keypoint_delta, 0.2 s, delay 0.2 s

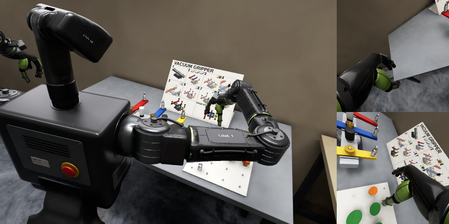R 247 534 823, 0 100 0, -41 0 91, 88, tips 15 -2 125, 24 100 126, 6 101 126, -10 40 66, -21 39 59. L -567 394 856, 0 100 0, -25 0 -97, 42, tips 15 -19 124, 23 -76 125, 6 -76 125, -10 -40 66, -21 -39 59. Base. Camera 660, 3 53 85, 100 -6 0

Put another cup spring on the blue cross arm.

R542544492501500541499500460t500518499i500480499m500480500r500500500l501500500 L501500500498500496500500504t500500500r500500500l500500500 B500500500
